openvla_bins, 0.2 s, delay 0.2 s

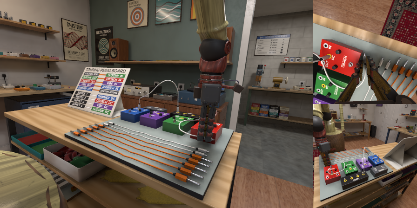R 162 104 535, -2 96 29, -20 28 -94, 9. Camera 253, 4 -98 -20

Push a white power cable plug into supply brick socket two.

124 105 141 148 159 136 0
